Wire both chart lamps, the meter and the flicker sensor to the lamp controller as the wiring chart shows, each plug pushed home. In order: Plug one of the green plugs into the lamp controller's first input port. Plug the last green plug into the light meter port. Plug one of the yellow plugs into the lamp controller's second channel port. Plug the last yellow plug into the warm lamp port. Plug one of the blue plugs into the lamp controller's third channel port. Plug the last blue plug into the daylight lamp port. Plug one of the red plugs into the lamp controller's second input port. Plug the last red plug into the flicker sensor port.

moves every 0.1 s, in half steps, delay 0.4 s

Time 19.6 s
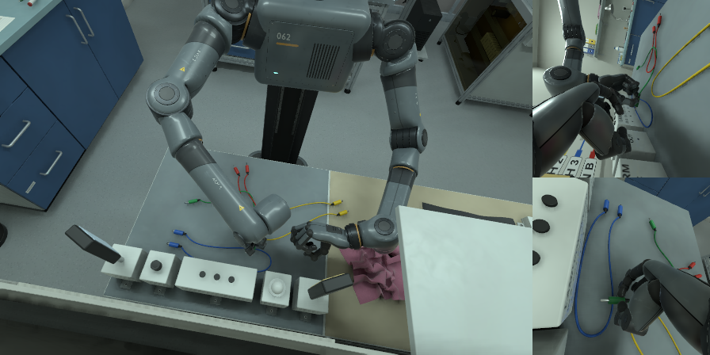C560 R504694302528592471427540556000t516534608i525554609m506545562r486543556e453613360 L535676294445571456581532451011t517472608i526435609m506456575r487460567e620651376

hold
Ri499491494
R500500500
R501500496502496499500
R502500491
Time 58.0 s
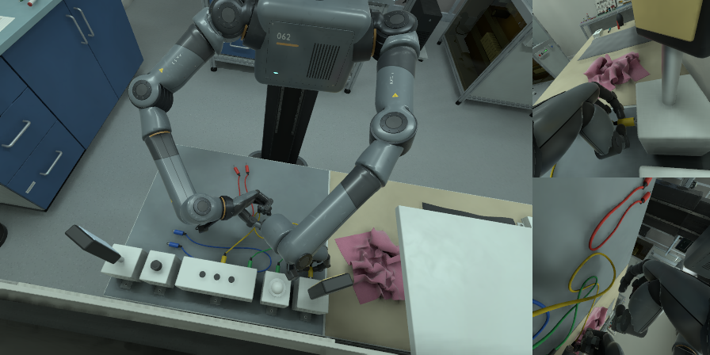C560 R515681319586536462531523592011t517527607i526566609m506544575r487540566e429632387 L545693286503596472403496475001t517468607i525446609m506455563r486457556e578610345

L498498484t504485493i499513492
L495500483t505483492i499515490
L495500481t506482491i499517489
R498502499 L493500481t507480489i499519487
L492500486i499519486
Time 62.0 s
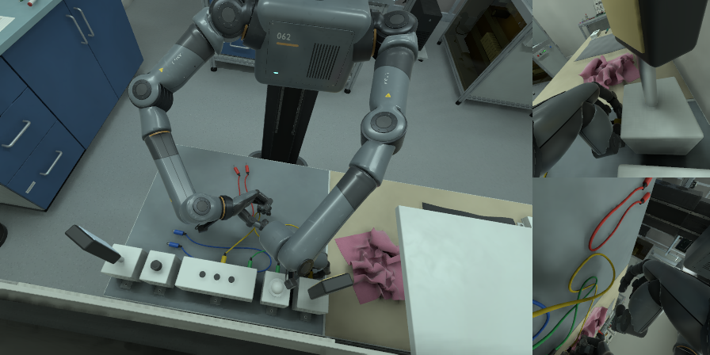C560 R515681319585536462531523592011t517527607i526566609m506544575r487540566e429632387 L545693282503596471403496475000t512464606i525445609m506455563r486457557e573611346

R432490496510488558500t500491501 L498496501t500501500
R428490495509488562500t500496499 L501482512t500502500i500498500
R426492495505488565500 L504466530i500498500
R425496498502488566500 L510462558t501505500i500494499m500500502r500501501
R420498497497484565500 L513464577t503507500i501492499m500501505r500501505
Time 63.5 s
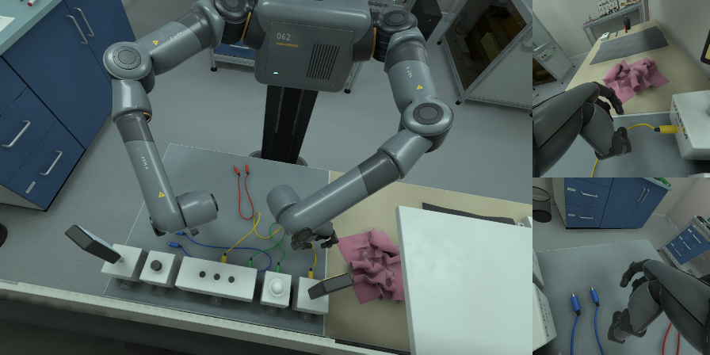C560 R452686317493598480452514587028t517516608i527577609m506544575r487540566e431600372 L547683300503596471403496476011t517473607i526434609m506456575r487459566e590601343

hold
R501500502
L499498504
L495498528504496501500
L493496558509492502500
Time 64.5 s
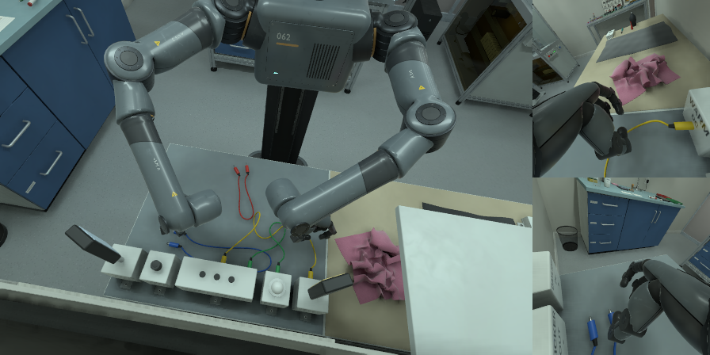C560 R442689317476594475441506580028t517516608i527577609m506544575r487540566e431599372 L546682309503597476404496472011t517473607i526434609m506456575r487460566e592601343

R496532478508464498500 L474494592508448529500
R498532484506474498500 L472494570506444529500
R500530492504486499500 L470492548507442527500
R499526498 L468494525511440526500
R501522502 L467494507515440525500
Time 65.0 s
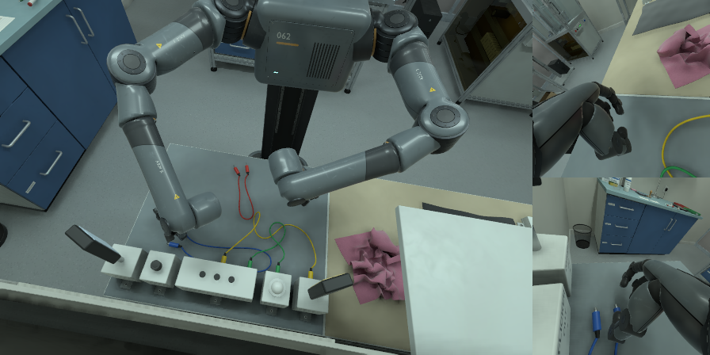C560 R441694314483595475426504568028t517516608i527577609m506544575r487540566e432600371 L541681338493599485418486445011t517473607i526434609m506456575r487460566e600602344

R503512512498506499500 L466496491518442522500
R506502523499514498500 L468496480523444523500
R508498531500518500500 L466496468525446524500
R509500533500520500500 L467496457528446526500
R511500532500520500500 L467496447526448528500
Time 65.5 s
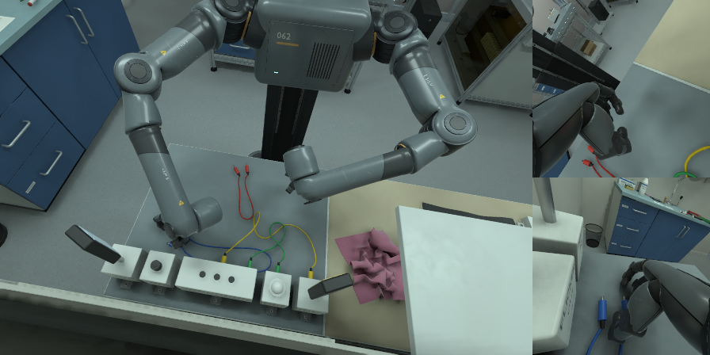C560 R441701312485596476421503561028t517516608i527577609m506544575r487540566e435604370 L532679347478596486463478410011t517473607i526434609m506456575r487460566e611610347

R508496529500520500500 L466498437523448531500
R509480518500526500500 L464498431519448532500
R512464505500536500500 L465498425515448533500
R520462499500548500500 L462498415507446533500
R531474498501558502500 L462498409503442532500
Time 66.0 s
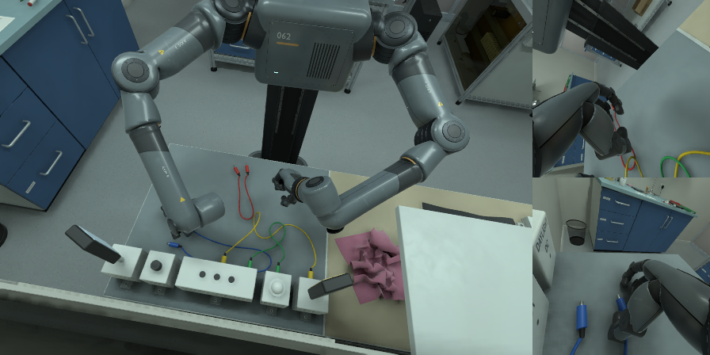C560 R443701321482596478432504573028t517516608i527577609m506544575r487540566e433605371 L522677337461592494514500401011t517473607i526434609m506456575r487460566e616619352

R534482497499562502500 L461498405498442530500
R532482497499560502500 L462500409494446524500
R525486499499548502500 L467500426493454519500
R518490499501536502500 L476500444494466514500
R508494500500520500500 L488498470494482510500
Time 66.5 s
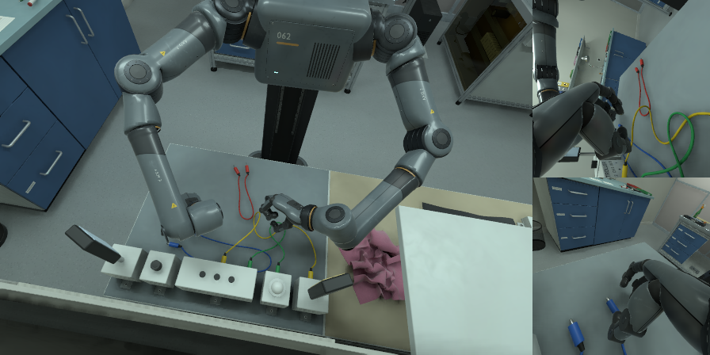C560 R449694322473596487468504595028t517516608i527577609m506544575r487540566e435605370 L512676314442579479557520420011t517473607i526434609m506456575r487460566e616630357

R504498501
L498498501498498501500
L500498500
L500500500
R498502499500502500500t500503500i500497500
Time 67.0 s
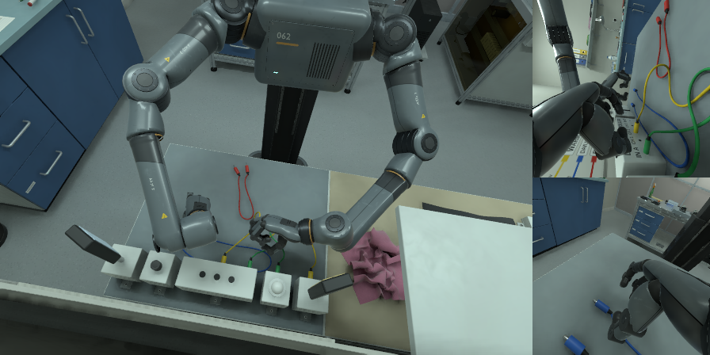C560 R453691322469595496502505600028t517516608i527577609m506544575r487540566e439609367 L506676298442570458575526440011t517473607i526434609m506456575r487460566e613637360

R495508495500512500500t500508500i499491500
R490514494499524502500i500496499
R483522492499534502500t501505499i500495498m500500499r500500499
R480526489501542502500t500498500i500498500m500500501r500500501
R483526490500538500500t500500501i500496500m500500501r500500501
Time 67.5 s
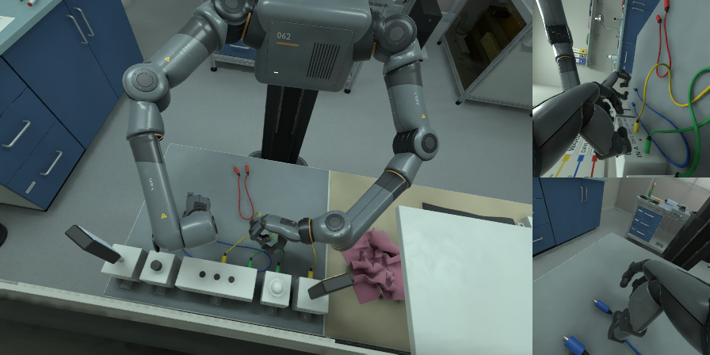C560 R453691322469595497504505600026t517517608i527575609m506544575r487540566e438609368 L506675298442570457576526440011t517473607i526434609m506456575r487460566e613637360

R488524493498528501500t500501501i500496501
R493524496t500504500
R499522498498504501500t500504499
R500520500t500507497i499493497m500500498r500500498
R500518500t499500500i500500499m500500499r500500499
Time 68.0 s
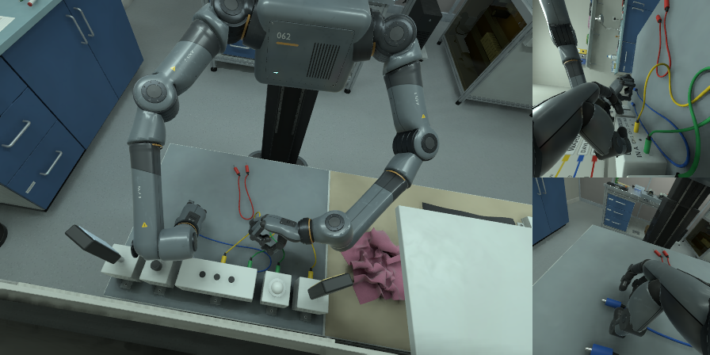C560 R449697320468594507535505594017t517522608i526568609m506544575r487540567e442615367 L506676298442570457576526440011t517473607i526434609m506456575r487460566e613637360

R500510500500500500500t500501500i500498500
Rt500498501i500503502m500500501r500500501
Rt499498502i500503502
Ri500505502
Rt500500502i500500502
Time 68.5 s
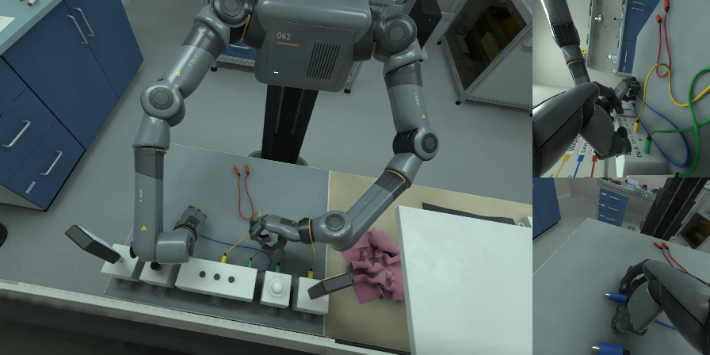C560 R449702319468594507539506592008t518529606i525563607m506544574r487540566e445619366 L506675298442570457576526440011t517473607i526434609m506456575r487460566e613637360

Rt500503501i500497501
R498504501i500496501
Rt500504500i500495500
Ri499495500
Ri499495500
Rt499500501i500499500
Rt500504498i500495497m500500499r500500499
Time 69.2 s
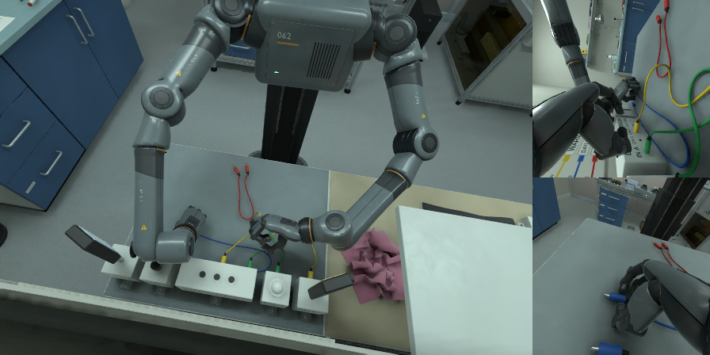C560 R449702319468594507539506592006t518530607i525561609m506544575r487540567e445619366 L506675299442570457576526440011t517473607i526434609m506456575r487460566e613637360

Rt501510495i499490493m500500497r500500497
R500500500t502515493i499486491
R501492502t502514494m500500497r500500497
R501482502t503515494i499487493m500500497r500500497
R500474500t503510496i499490495m500500497r500500497
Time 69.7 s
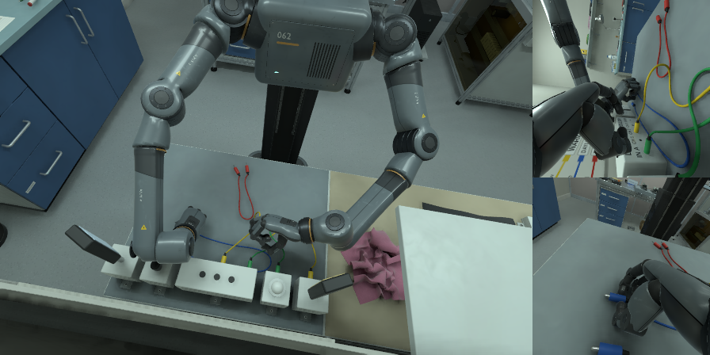C560 R449702319468594508539506592002t518532607i525558609m506544575r487540567e445619366 L506675299442570457576526440011t517473607i526434609m506456575r487460566e613637360

R500470500t503506498i500494498m500500497r500500497
R500470500t503505498m500500497r500500497
R500480500m500500497
Rm500500497r500501498
hold
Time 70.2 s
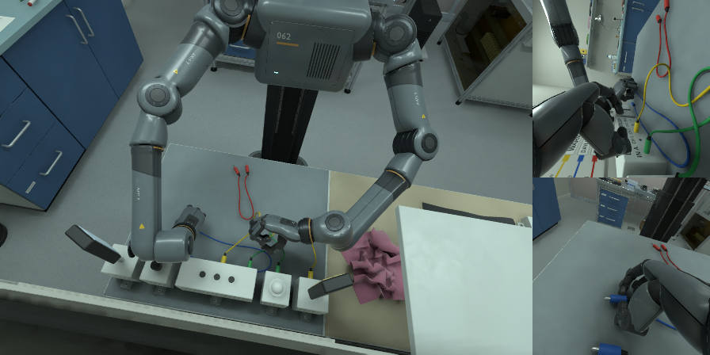C560 R449699319468594507539506592000t516534606i525556608m506544570r487540561e443617366 L506675298442570457576526440011t517473607i526434609m506456575r487460566e613637360

Rm500501498r500501498
R500502500
R500516500
R501530502501500502500
R501532502
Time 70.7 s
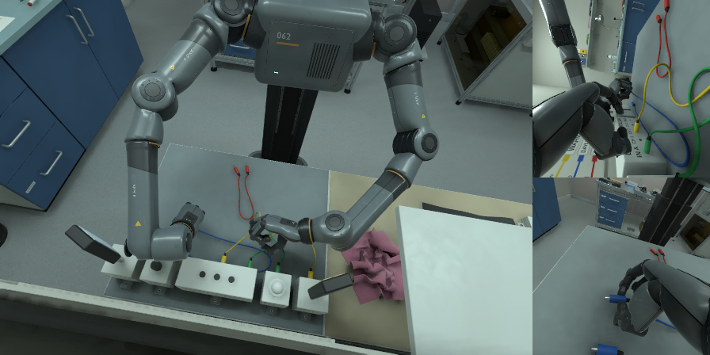C560 R449695319468594508539506592001t517533607i525556608m506544565r487541558e442614367 L506675298442570457576526440011t517473607i526434609m506456575r487460566e613637360

R500524500
R500514500
hold
hold
hold
